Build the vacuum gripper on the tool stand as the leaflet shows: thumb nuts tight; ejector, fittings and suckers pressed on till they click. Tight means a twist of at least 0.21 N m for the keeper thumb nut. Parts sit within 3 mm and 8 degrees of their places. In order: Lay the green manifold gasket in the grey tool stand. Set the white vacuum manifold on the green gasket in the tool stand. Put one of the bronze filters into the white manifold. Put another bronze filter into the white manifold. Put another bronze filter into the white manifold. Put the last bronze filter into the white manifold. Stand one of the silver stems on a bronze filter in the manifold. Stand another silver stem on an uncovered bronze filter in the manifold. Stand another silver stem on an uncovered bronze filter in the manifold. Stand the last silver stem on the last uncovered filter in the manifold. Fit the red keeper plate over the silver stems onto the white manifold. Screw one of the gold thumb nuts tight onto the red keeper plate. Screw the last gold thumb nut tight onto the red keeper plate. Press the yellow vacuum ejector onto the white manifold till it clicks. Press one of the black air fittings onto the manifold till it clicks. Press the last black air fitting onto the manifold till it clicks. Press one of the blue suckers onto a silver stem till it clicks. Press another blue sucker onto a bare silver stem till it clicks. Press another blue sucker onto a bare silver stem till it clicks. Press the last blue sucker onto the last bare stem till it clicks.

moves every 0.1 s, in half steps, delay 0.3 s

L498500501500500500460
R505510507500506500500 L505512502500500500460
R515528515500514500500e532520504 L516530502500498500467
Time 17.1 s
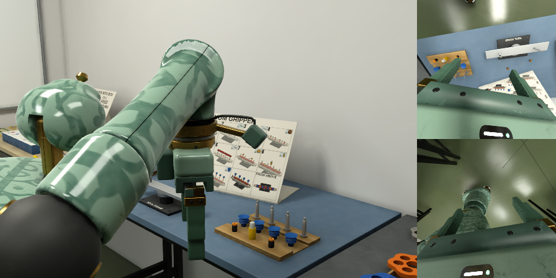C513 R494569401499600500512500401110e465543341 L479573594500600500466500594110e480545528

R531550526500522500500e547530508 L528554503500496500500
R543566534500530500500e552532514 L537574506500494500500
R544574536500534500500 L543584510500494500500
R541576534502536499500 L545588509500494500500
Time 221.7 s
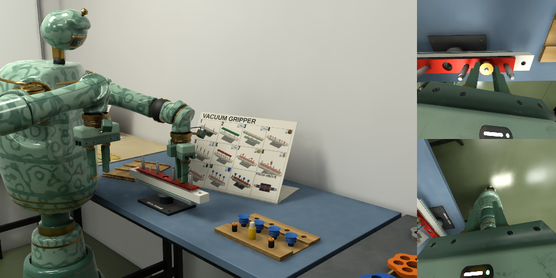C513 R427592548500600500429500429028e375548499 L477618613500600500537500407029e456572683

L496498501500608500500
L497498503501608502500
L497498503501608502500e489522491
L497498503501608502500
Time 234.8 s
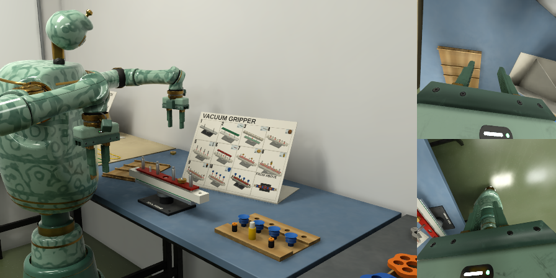C513 R427592548500600500429500429028e375548499 L464603746500600499585500448052e397550774

L490560589503464499500
L490560591503462499500
L490560591501462498500
L491558587501464498500
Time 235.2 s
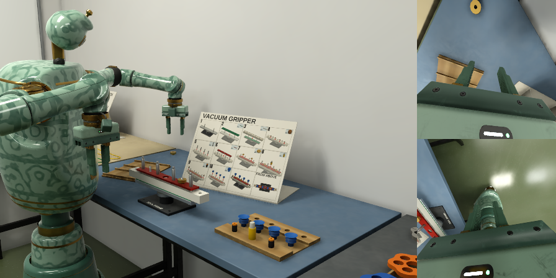C513 R427592548500600500429500429028e375548499 L463615767500600499597500474052e391548775

L493556580502466501500
L496548553502476501500
L498538527503488499500
L499522508
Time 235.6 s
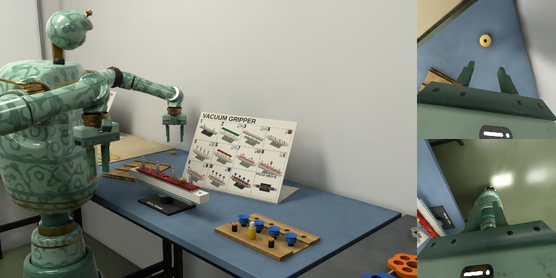C513 R427592548500600500429500429028e374548499 L460629787500600499600500503052e392550775

L502510501
L502502501500500500500
hold
hold
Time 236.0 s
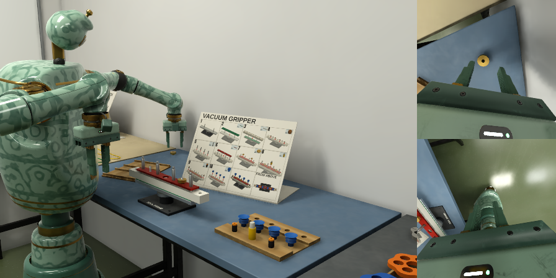C513 R427592548500600500429500429028e375548499 L460637795500600500599500515052e396553774

hold
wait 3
L501500498
hold
hold
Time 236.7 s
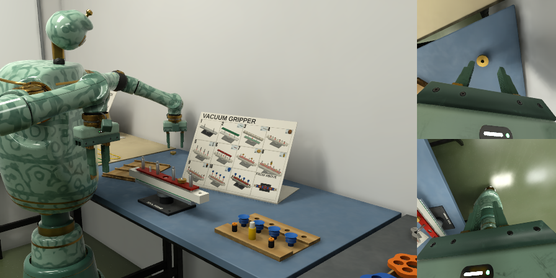C513 R427592548500600500429500429028e375548499 L460638795500600500599500515052e396554774

hold
L491514503
L484526505
L486530504
L491526501
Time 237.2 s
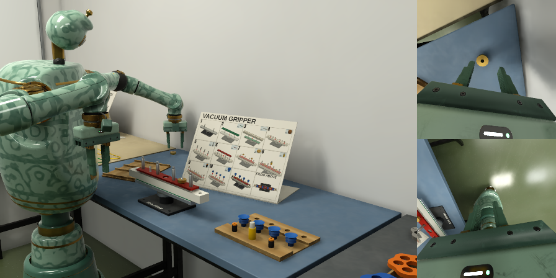C513 R427592548500600500429500429028e375548499 L460638795500600500599500515052e396554774

L496518501
hold
L500502500
L500500500500500500460
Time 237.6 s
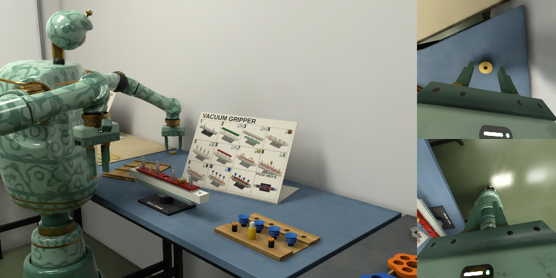C513 R427592548500600500429500429028e375548499 L457644796500600500599500515052e397555774

L500500500500500500460
L500498500500500500465
hold
hold
